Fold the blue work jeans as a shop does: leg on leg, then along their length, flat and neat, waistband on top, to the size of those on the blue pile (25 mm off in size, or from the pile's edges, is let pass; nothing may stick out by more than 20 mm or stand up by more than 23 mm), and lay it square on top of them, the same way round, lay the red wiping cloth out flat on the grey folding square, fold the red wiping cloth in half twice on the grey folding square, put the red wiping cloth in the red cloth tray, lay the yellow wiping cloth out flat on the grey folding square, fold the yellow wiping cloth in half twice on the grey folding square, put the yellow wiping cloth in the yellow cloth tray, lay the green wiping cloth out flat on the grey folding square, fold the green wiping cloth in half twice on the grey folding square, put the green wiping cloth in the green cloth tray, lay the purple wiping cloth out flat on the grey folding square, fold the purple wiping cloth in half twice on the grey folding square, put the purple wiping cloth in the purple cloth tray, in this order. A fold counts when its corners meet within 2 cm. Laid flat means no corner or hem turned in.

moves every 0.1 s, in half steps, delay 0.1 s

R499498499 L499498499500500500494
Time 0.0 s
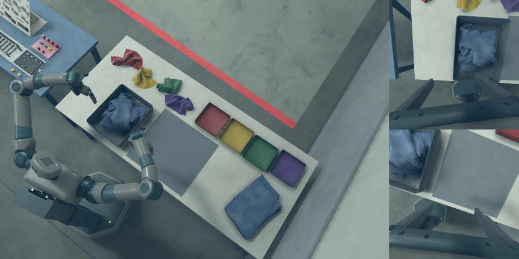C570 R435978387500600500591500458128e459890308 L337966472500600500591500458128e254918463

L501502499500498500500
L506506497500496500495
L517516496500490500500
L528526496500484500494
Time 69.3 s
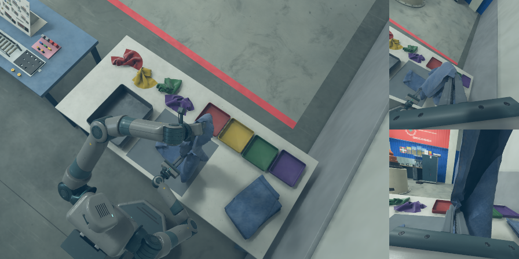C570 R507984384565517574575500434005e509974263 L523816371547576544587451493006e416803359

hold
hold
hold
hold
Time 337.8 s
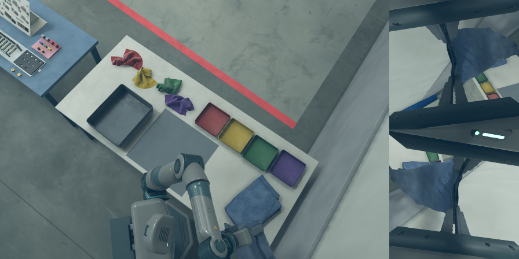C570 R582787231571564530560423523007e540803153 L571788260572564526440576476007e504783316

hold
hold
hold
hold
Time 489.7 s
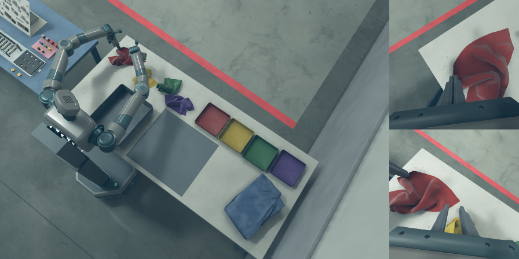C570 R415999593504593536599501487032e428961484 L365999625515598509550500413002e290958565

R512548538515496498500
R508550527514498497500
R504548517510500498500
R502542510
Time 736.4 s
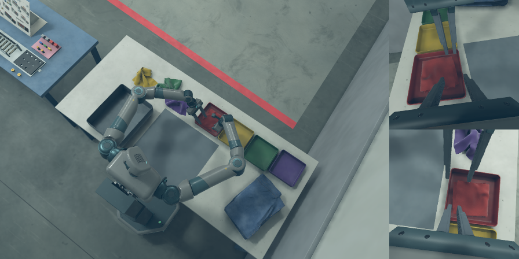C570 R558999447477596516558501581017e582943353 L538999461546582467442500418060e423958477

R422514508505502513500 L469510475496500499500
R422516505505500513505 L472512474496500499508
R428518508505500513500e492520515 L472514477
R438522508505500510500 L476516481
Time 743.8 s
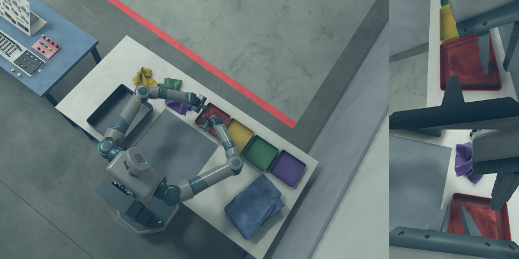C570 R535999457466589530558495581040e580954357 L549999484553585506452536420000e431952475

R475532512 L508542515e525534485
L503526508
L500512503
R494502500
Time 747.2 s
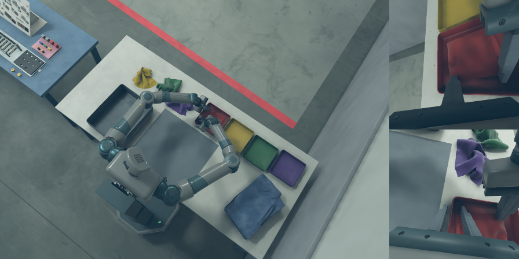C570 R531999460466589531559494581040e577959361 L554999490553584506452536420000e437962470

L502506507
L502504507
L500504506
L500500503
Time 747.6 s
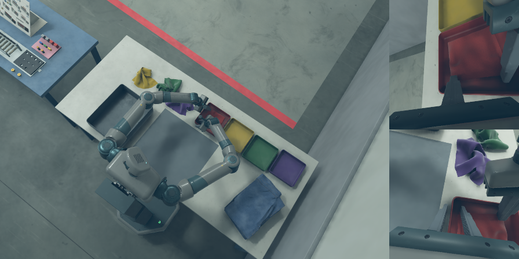C570 R531999460466589531559494581040e577959361 L554999491553584506452536420000e438963470

L497494500
L496484499
L496472499
R498500496 L494462497e497476506
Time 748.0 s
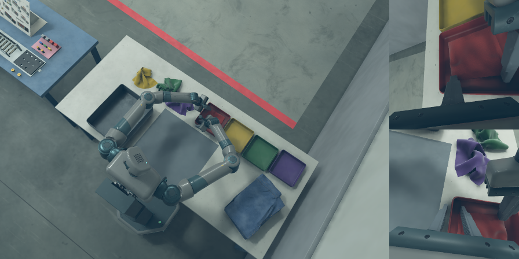C570 R531999460466589531559494581040e577959361 L554999491553585506452536420000e438962470

R498496496 L491456495
R498490496 L487452494
R500482497 L483446489
R500474497 L477446490
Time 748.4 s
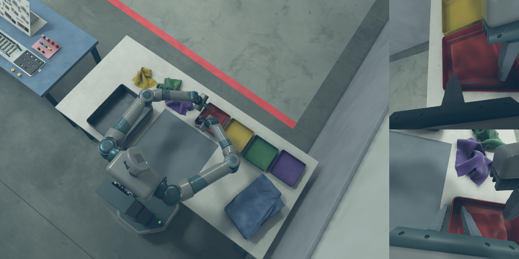C570 R531999460466589531558495581040e577959361 L553999491553585507452536420000e436958471

R501468496 L474444490500500500514
R507460490e507478493 L470448489499500501512
R516450482 L468448490500500500521
R527442476 L464450489
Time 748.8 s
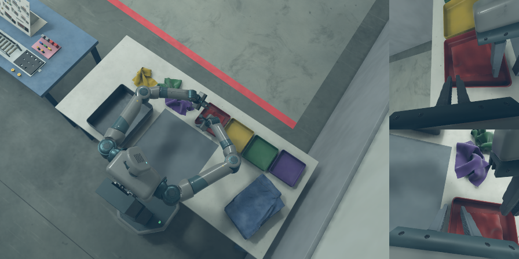C570 R532999459466589531559495581040e578957360 L549999489553585507452536420012e432952474

R531438472e513482482 L463452490500500500509e467466516
R530444473e517474469 L467458492
R525452479 L474468493
R518470486 L483480495
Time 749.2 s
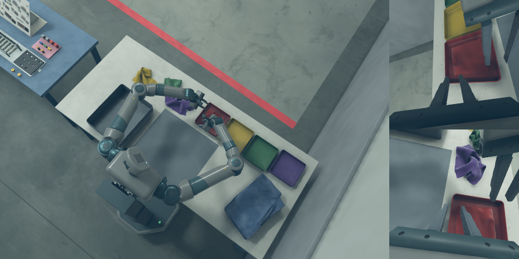C570 R536999456466589531559495581040e581952355 L544999488553584507453536420031e426946477

hold
hold
hold
hold
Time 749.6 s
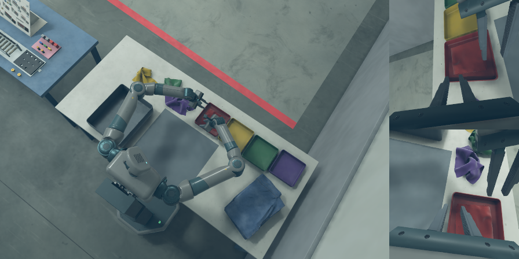C570 R538999454466589530559495581040e582950353 L543999488553585507452536420031e424945478

R499496499500502500500 L496496499500498500500
R500494497499504499503 L493494499499496501504
R503492497499506499500 L487492496497490503500
R506490497497510497495 L480488495493482505500
R507486498496514496500 L471482493492476506500
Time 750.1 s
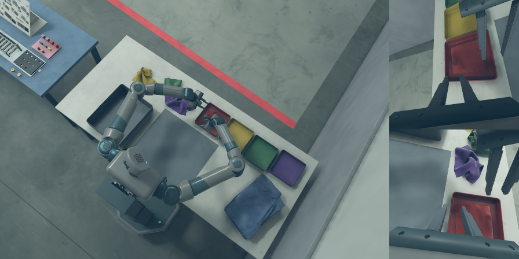C570 R538999454467589531560495580043e582949353 L542999488552585507454535419035e424944478

R510482498493518496500 L464478492490470508500
R513478498491520495500 L460476491491466510500
R513476498490522493500 L456476489489462512500
R515476498490524493500 L456474489486458512500e500462497
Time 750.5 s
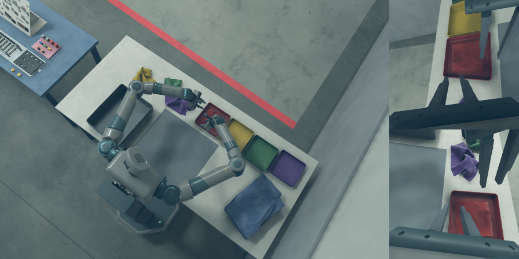C570 R540999454471591530566496575038e582946353 L538999487548587510465530411035e422940478

R515476498490524493503e492464515 L454474485486454512500
R515476498490526493500 L453472487485452513500
R514476497491526492494 L448474485485452513500
R514478497490526491500 L448478485485452513500
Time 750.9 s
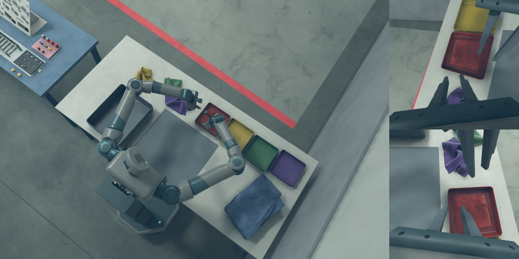C570 R543999454478593529575498566041e581941354 L531999485539591514486521403035e421933478

R514478497490524491495 L448482485485452513504
R513478498490524493500 L453484487485454513500
R511482499491522495500 L454488488486456512500
R508484500493520496500 L460492488488458510497
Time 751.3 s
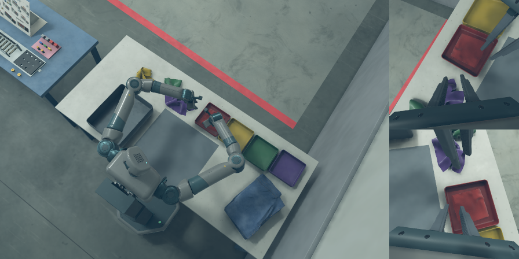C570 R545999454485595526583498555035e580935356 L524999483529594516510513401039e420929478

R506486503494518497500 L464494489490458508500
R504488501494516497500 L464494489492458506500e504488496
R503488503494516497500 L465496487490456505500
R502488504496516499500 L464496486492456503500
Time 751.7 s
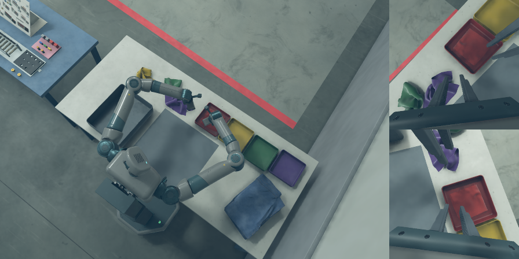C570 R547999454489597524589498546035e579933358 L518999482521597516532508406036e420927478

R503488506496516499500e488488519 L464498486490454502500
R502490507496516499500 L462498485490452502500
R502490507496516499500 L462498485490450502500
R502492507496518499500 L462498485490450502500
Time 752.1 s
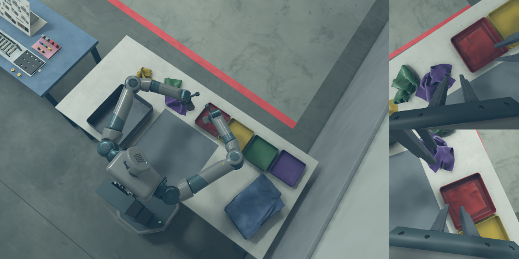C570 R547999455492597522592499538035e577931360 L513999480516598515554505416036e419925478

R502490507496518499500 L464498486490448502500
R502490507497516500500 L464498486490448502500e496492499
R502490507497516500500 L465498485490448502500
R502490507497516500500 L464498483490448502500
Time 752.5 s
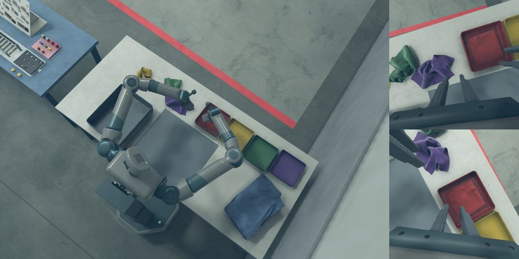C570 R548999456494598520596499530035e576930363 L507999478511598514575501434036e417924478

R502490507496516499500 L464500483492448503500
R502490507496516499500 L464500483490450502500
R500490508496514499500 L465500485490450502500
R500492508496514499500 L465498485490452502500
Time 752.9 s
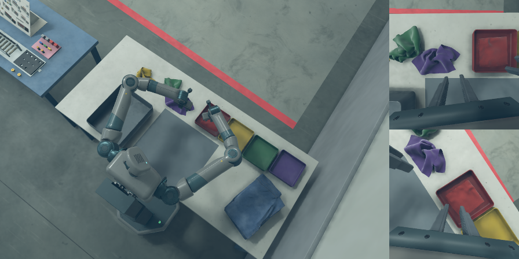C570 R548999457496598519598500521035e574929365 L502999475506599511590499457036e415922478

R499492507497514500500 L467496483490452502500
R500492506497514500500 L469496483492454503500e490496502
R500492506497512500500 L471498484493456502500
R499492507497510500500 L472498486493460502500
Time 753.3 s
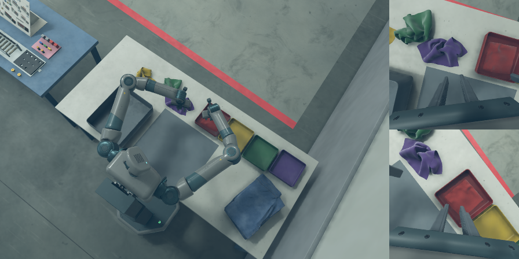C570 R549999459498598517599500514035e573928367 L497999473503600507598498482036e412922479

R497494506497510500500 L474498487493462502500
R499494504499510499500 L477498487493464502500
R499496504499510499500 L480500487493466502500
R500496503499508499500 L482500487494470500500
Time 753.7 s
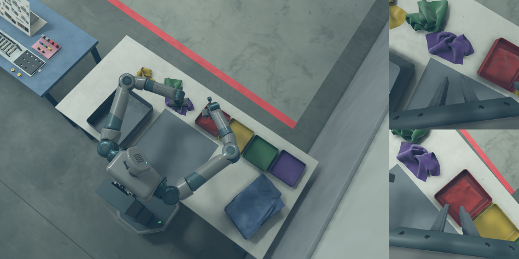C570 R549999460498599516600500508035e572928369 L493999472501600504600499503036e410921479

R500496503499508499500 L483498489494474500500
R500496503e489496515 L484498491496478502500
R497496503499506499500 L487498494497482500500
L490498493497488500500
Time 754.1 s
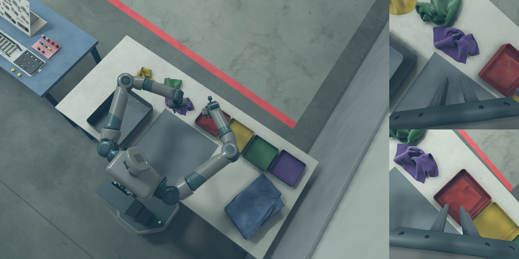C570 R549999461500599515600500504035e571927370 L491999470500600501598500519036e408921480

L493498496497492500500
L496496496
L497498497500498500500
hold
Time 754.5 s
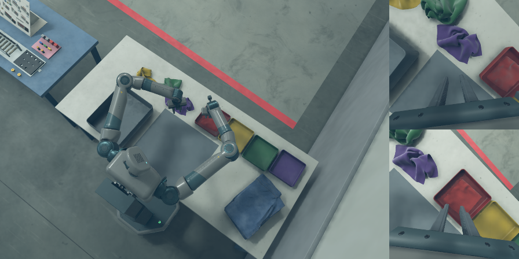C570 R549999461500599514600499502035e570926371 L489999470500600499597500524036e407921480

hold
hold
hold
B500504500
B501512500
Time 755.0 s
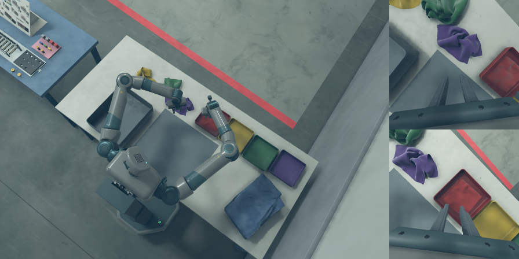C570 R549999461500599514600499502035e570926371 L489999470500600500597500525036e407921480

B501521500
B502529500
B502537500
R496496502500500500500 B503545500
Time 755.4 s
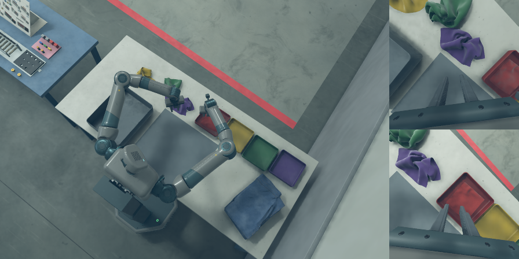C570 R543999466500599514600500502035e564926376 L484999474499600500597501525036e401921485

R499498499 L499498499 B503551500
B503557500
B503562501
B504566501
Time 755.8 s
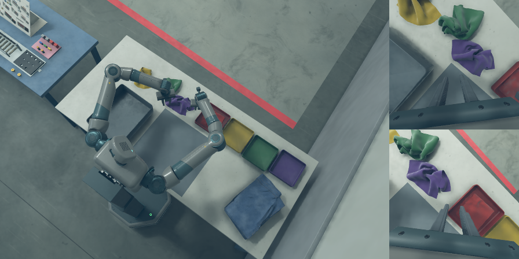C570 R527999479500599514600500502035e548926388 L467999487500600500597500525036e384921498

B505570501
R497498500 B504572500
B504573500
B504573500
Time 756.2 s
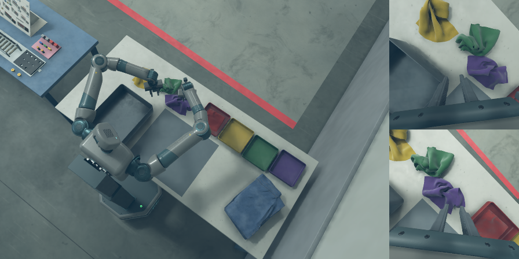C570 R504999497500599514600500502035e525926406 L444999505500600500597500525036e362921515

B505573501
B504571501
B504568500
B504564500
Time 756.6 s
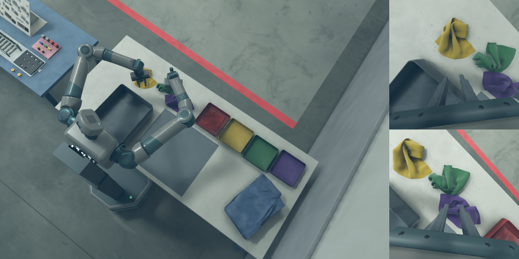C570 R479999516500599514600500502035e501926426 L420999524500600500597500525036e338921534

B503558500
B503552501
B503546501
B502540500
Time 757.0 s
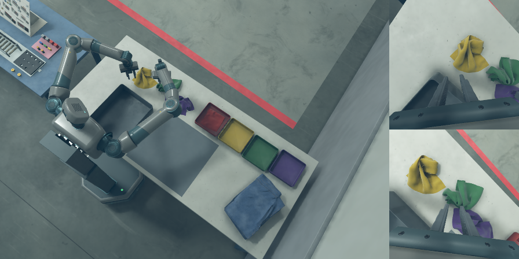C570 R459999532500599514600500503035e481926441 L400999540500600500597500525036e318921550

B501532500
B501523500
B501514500
hold
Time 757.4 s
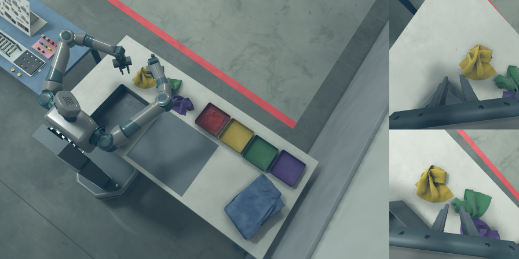C570 R448999541500599514600499503035e470926450 L389999549500600500597500525036e307921558

hold
hold
hold
hold
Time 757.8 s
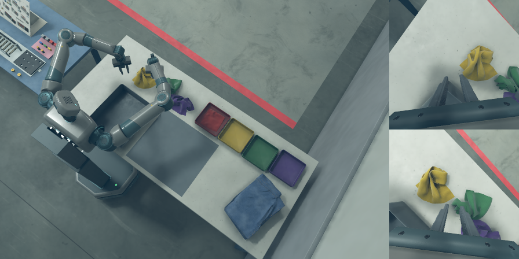C570 R448999541500599514600500502035e469926450 L389999549500600500597500525036e306921559

hold
hold
hold
hold
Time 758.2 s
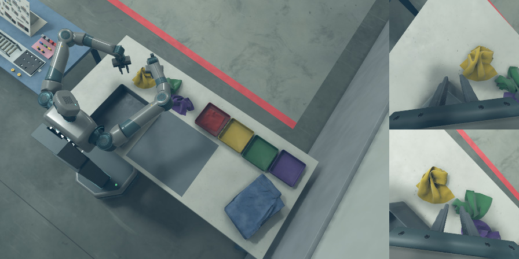C570 R448999541500599514600500503035e469926451 L388999549500600500597500525036e306921559

R494514503497502500503 L506514503500496500500
R489532512494504500500 L515534508500490500503
R481564524487506499495 L528566517500482500500
R476588532483508501500 L537590525500476500494
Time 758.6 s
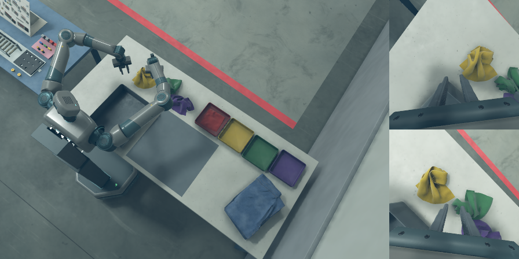C570 R447999542500599513600500502038e468927452 L389999549500600500596500526039e307922559

R472604537482510499500 L541606529501474499500
R473606535483510501500e429576581 L539610528501474499500e552570496
R480594525487508499500 L531600520501480499500
R485576513 L522584515
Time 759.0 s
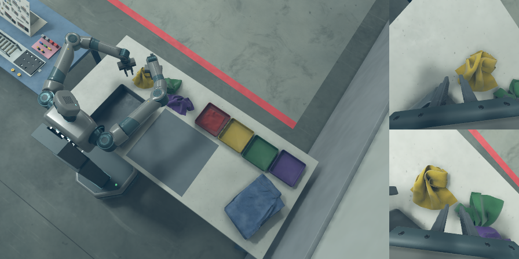C570 R444999547500600504600500497033e460937463 L395999554499600499592501539033e314932559

R493560505 L512568508
R497550500 L510554504501498499500
R500540497 L507542501
R500534497 L506534500
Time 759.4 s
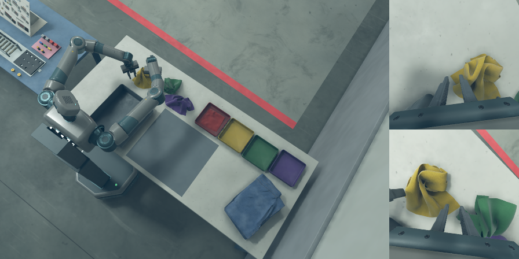C570 R442999549500600500600500495033e455944468 L398999556500600500590501544033e318940558

R503526497 L504528501
R503522497 L504522501
R503516497 L503516500
R501510496 L501510499
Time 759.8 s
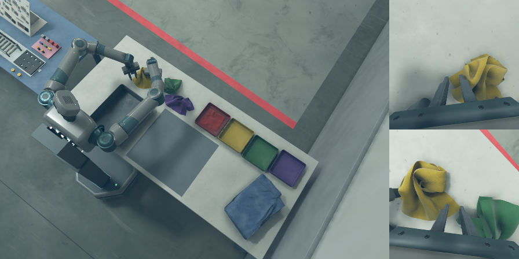C570 R443999549500600500600500495033e455948469 L399999556500600500590500544033e320943558

L501506499
R500502497
hold
hold
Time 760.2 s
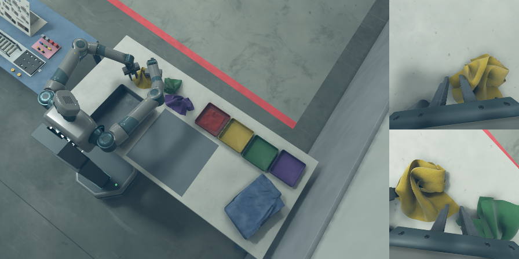C570 R443999549500600500600500495033e455949468 L400999556500600500590500544033e320944558

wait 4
R498500496 L499500499
R498504496 L499502499
R498508496 L500506500
R500508497500500500496 L500510500500500500496
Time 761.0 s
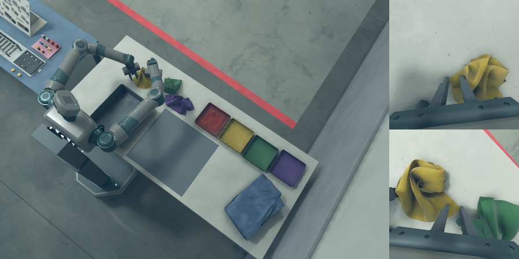C570 R443999549500600501600500495033e455949468 L400999557500600500590500544033e320945558

R499506499
R500504497500500500492 L500506497500500500493
hold
R501502496500500500493 L497504497500500500492
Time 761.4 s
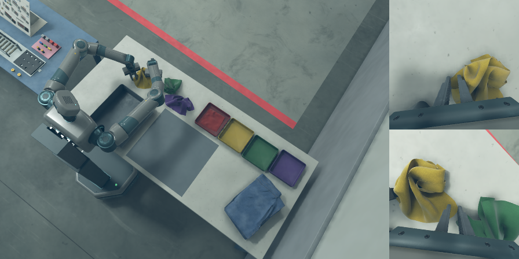C570 R443999549500600500600500495021e454950469 L400999557500600500590500544022e320945558

R503502497 L496504496e507500498
R506502497500500500494 L493504496500500500495
L491504495
R506502497500500500495 L490504493500500500495
